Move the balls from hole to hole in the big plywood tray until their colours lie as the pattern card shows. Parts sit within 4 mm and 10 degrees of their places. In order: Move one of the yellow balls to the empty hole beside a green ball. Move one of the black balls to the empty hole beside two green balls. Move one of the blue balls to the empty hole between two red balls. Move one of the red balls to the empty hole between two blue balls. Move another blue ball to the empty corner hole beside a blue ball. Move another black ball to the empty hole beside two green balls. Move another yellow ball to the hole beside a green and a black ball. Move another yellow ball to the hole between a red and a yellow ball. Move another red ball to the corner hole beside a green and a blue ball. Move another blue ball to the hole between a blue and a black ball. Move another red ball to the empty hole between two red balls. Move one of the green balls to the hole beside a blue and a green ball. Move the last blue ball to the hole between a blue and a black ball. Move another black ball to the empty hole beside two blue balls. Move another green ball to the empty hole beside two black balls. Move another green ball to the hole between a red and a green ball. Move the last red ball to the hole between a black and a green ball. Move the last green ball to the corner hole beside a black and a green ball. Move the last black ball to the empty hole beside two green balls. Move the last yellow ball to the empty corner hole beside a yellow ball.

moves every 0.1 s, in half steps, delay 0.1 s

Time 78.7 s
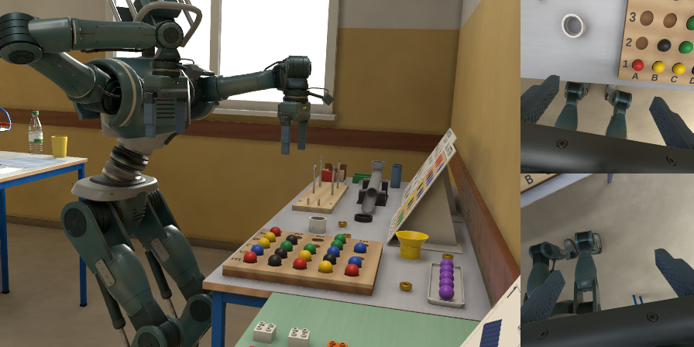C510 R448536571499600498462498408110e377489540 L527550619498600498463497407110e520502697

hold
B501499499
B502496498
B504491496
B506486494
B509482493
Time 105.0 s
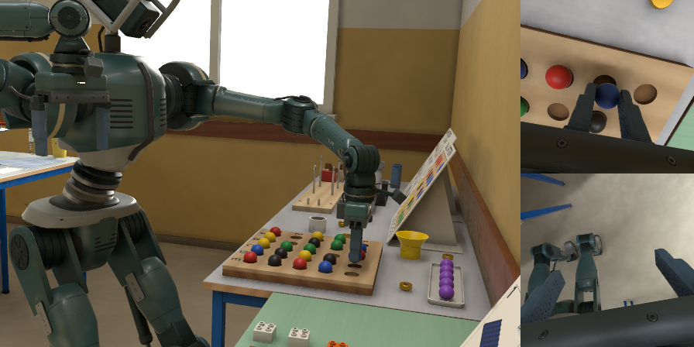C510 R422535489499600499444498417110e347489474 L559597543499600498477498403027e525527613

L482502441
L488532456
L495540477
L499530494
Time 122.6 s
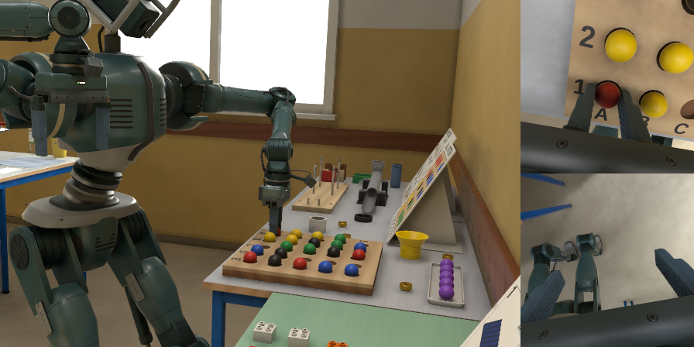C510 R422536489499600499444498418110e347489474 L517602601498600498477498403028e513522673

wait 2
L502484500
L508466498
L531452491
L556448483
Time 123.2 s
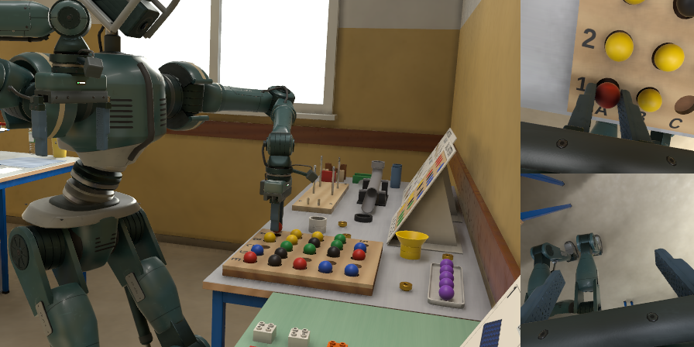C510 R422536489499600499444498418110e347489474 L519597600499600498477497403027e513521674

L579466478
L595490474e524490464
L602500472
L606500471
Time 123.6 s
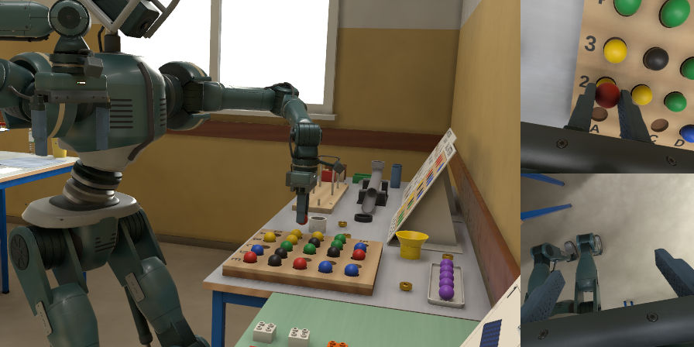C510 R422535489499600499444498418110e347489474 L536591596498600498477498403027e516519670

L604502472
L602506470
L598512471
L587524476
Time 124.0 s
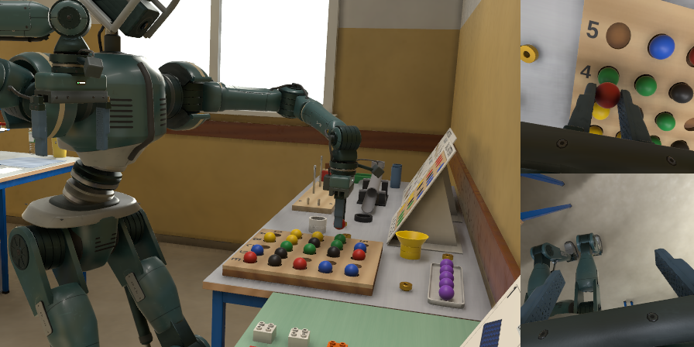C510 R422536489499600499444498417110e347489474 L559592589498600498477497403027e522519658

L562538484
L537544491
L516538498
L504526501e501504494
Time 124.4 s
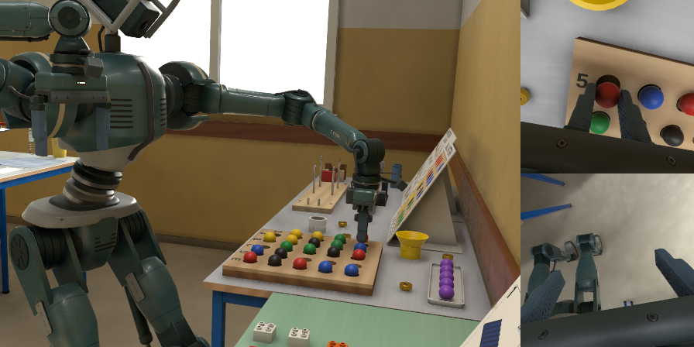C510 R422536489499600499444498417110e347489474 L571600586498600498477497403027e525523647

L500512500
hold
hold
hold
L500502500500500500514
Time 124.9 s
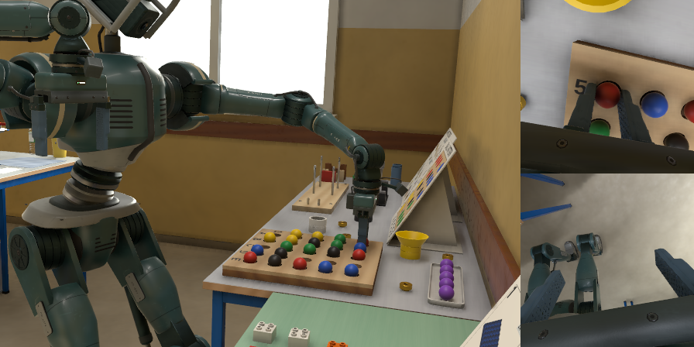C510 R422536489499600499444498418110e347489474 L571602586499600498477498403027e525524646

L500502500500500500511
hold
hold
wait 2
L500486502500500500505
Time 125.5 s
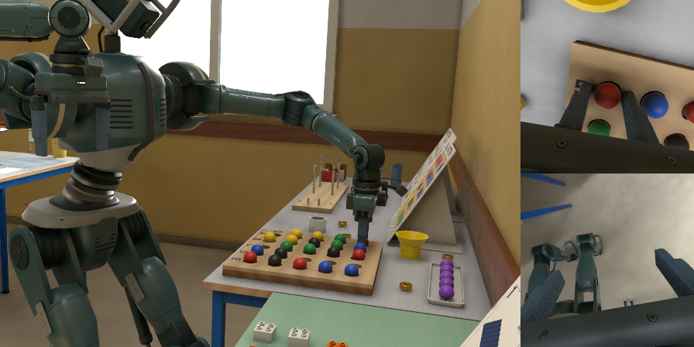C510 R422536489499600499444498418110e347489474 L571602586499600498477498403038e525524646

L500472498
L495458479
L490454457
L485470444
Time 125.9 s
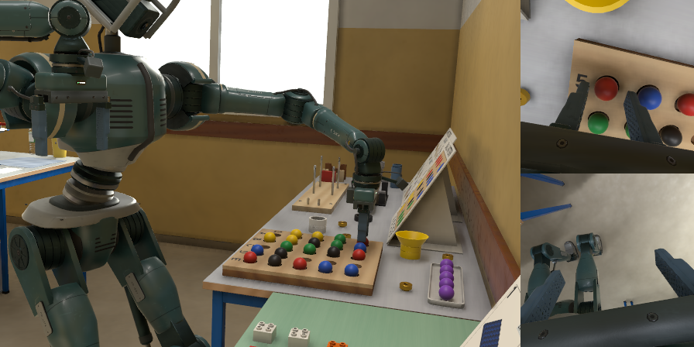C510 R422535489499600499444498417110e347489474 L571597584499600498477498403043e525522646

L483494444
L489508461
L493512479
L496508491
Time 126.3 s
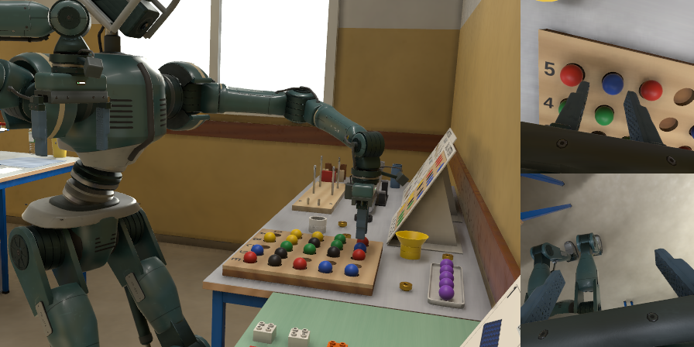C510 R422536489499600499444498418110e347489474 L568594573499600498477498403043e527521639

hold
hold
L500524500
L500542498
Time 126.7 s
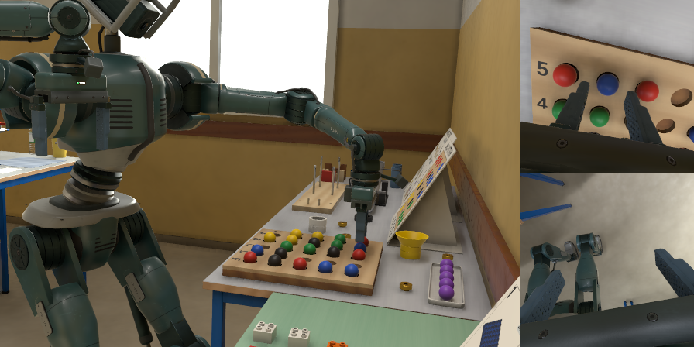C510 R422536489499600499444498417110e347489474 L567595572499600498477498403043e527522638

L500538498
L500522500500500500460
L500508500500500498460
L500502500500500498460
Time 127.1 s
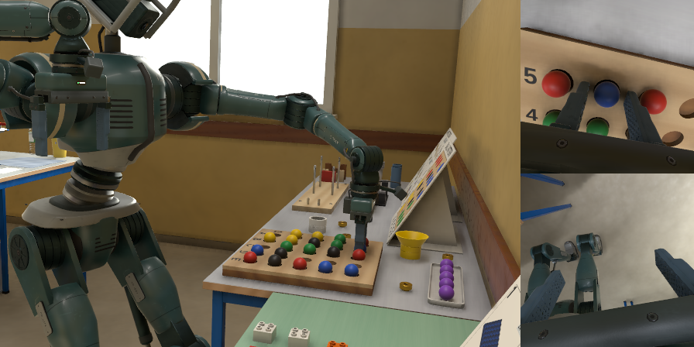C510 R422536489499600499444498418110e347489474 L567602572498600498477498403040e527525636

hold
hold
hold
hold
L500484500
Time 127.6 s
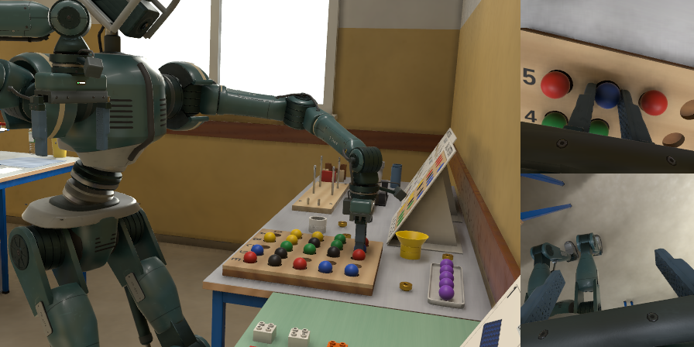C510 R422536489499600499444498418110e347489474 L567602572499600498477498403028e527525636

L495468495
L479452478
L459450458
L442464435e503478469
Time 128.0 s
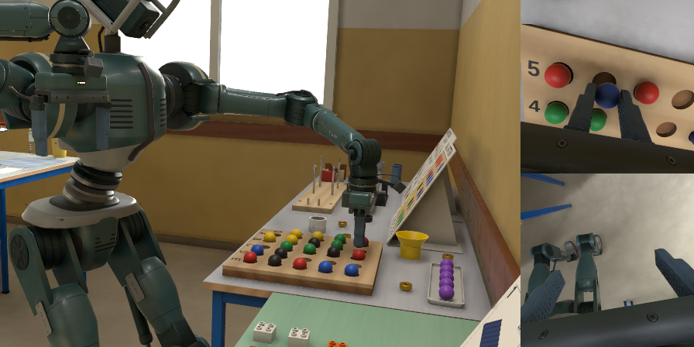C510 R422535489499600499444498418110e347489474 L565596570499600498477498403027e527523637

L433486425500500502500e503488450
L436508427
L446524436
L461540454
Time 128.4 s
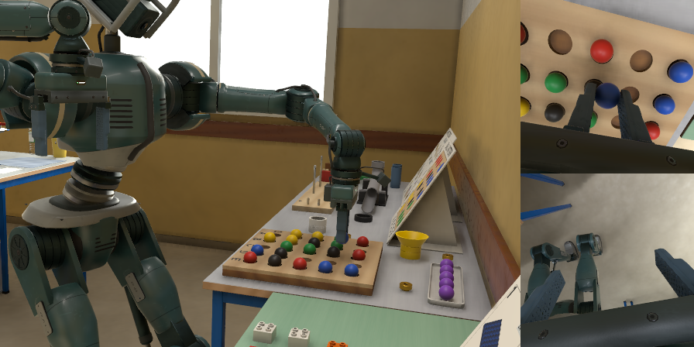C510 R422535489499600499444498418110e347489474 L552592556499600498477498403027e527520628

L478546474
L489540490
L498526499
hold
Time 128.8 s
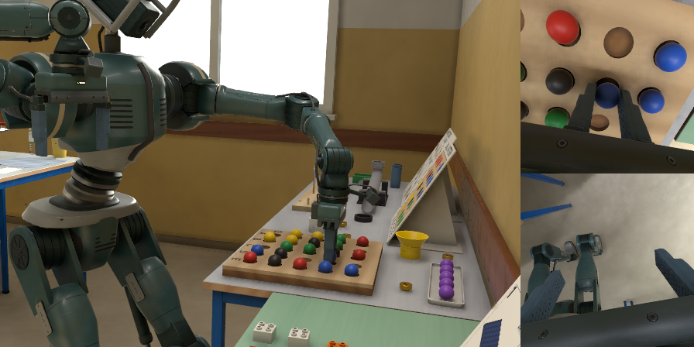C510 R422536489499600499444498417110e347489474 L546601549498600498477498403027e527525621

L500504500
hold
hold
L500500500
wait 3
L500500500500500500515
L500500500500500500511
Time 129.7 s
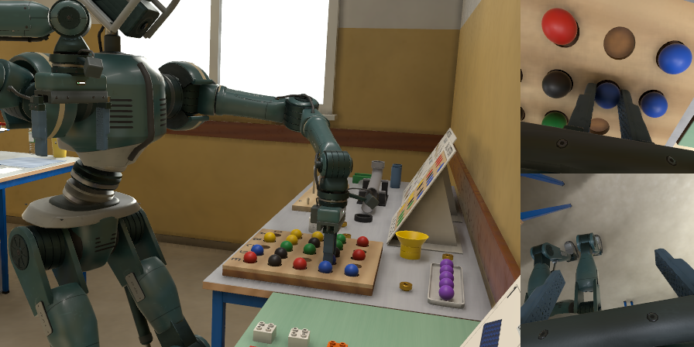C510 R422536489499600499444498418110e347489474 L546602549499600498477498403027e527526621

hold
hold
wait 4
L500500498
hold
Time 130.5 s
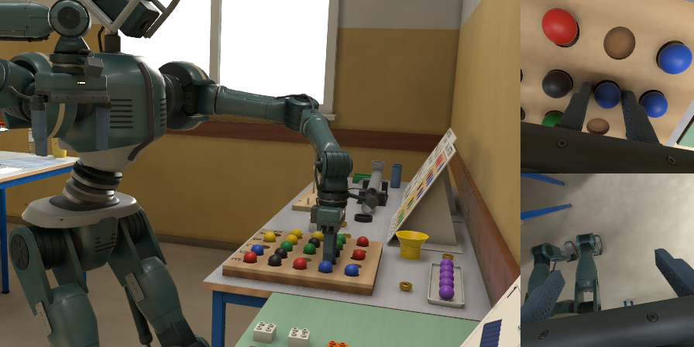C510 R422536489499600499444498418110e347489474 L546602549499600498477498403038e527526621

hold
hold
L500484500500500500505
L496466499
L472456484
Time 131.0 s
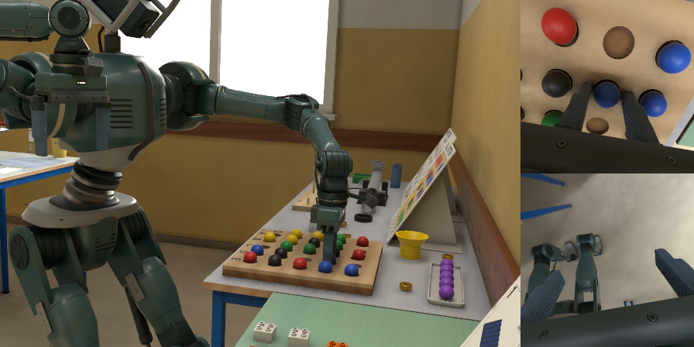C510 R422536489499600499444498418110e347489474 L546601549499600498477498403040e527525621

L444460470
L432476462
L434494464
L453506474
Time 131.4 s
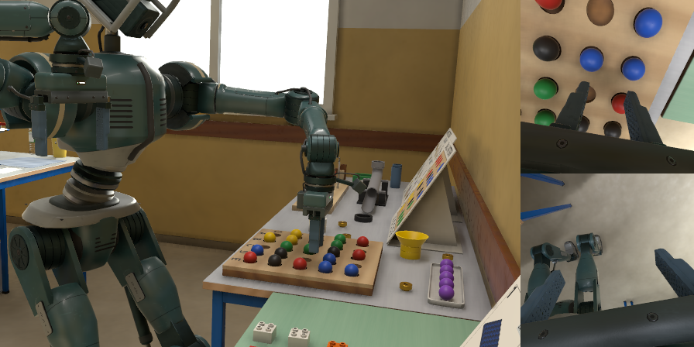C510 R422536489499600499444498418110e347489474 L536593543499600498477498403043e526521618

L474512485
L488510494
hold
hold
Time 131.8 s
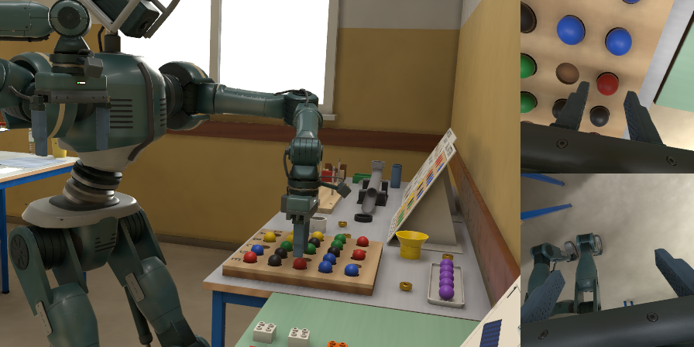C510 R422536489499600499444498418110e347489474 L529595539499600498477498403043e526522614

L500500500
L500504500
L500522500
L500540500
L500536500
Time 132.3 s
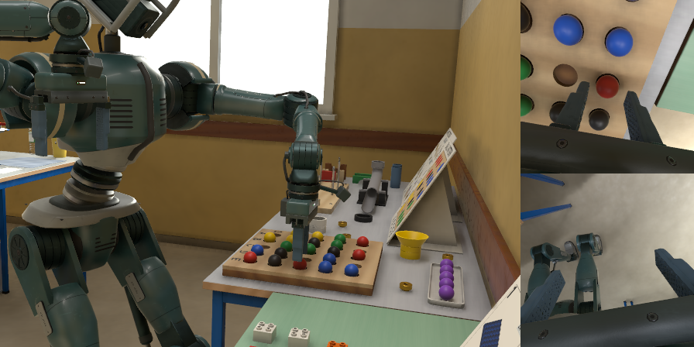C510 R422536489499600499444498418110e347489474 L529598539498600498477498403043e526523614

L502522500500500500460
L502508500500500500460
L500500498500500500460
L500498498
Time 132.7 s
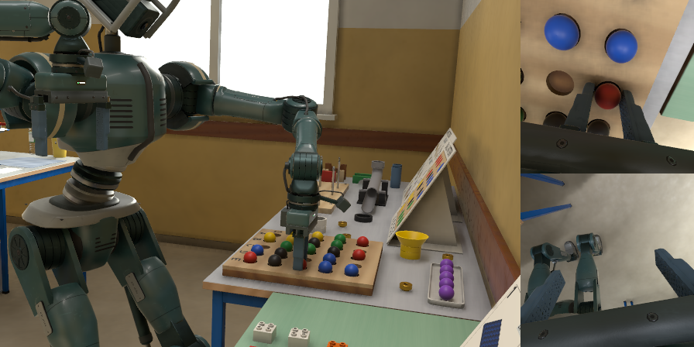C510 R422536489499600499444498418110e347489474 L529602539498600498477498403029e525526613

hold
hold
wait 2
L500486500
L505470503
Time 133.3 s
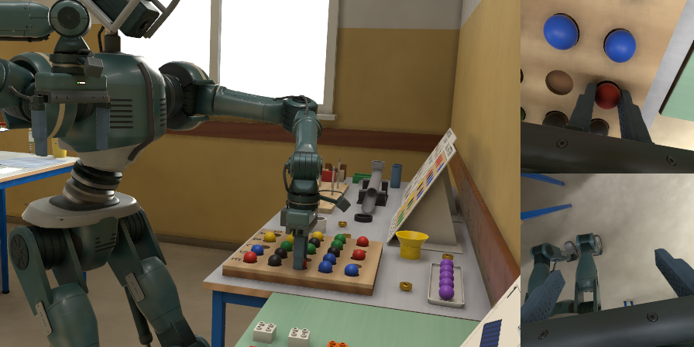C510 R422536489499600499444498418110e347489474 L529602539498600498477498403028e525526613

L521454518
L537448535
L555462553
L566486563
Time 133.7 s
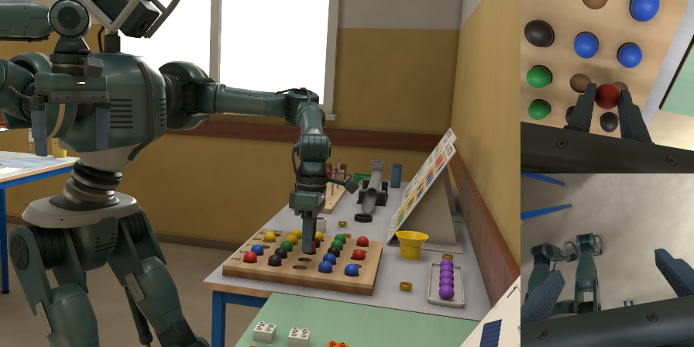C510 R422536489499600499444498418110e347489474 L535592544499600498477497403027e526522618

L575500565
L577502564e501494549
L577502566e499492548
L577500566
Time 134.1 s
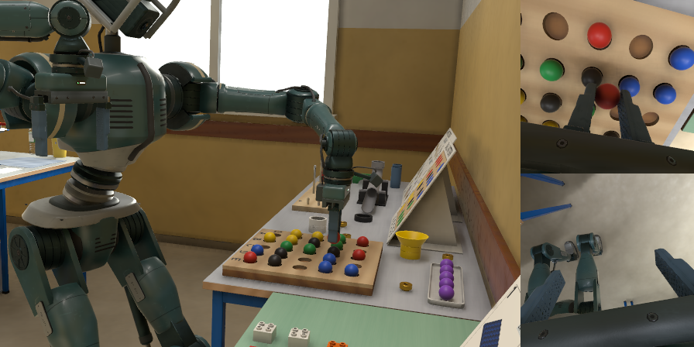C510 R422536489499600499444498418110e347489474 L551591559498600498477497403027e527520630

L574514561
L562528547
L542538531
L523542517
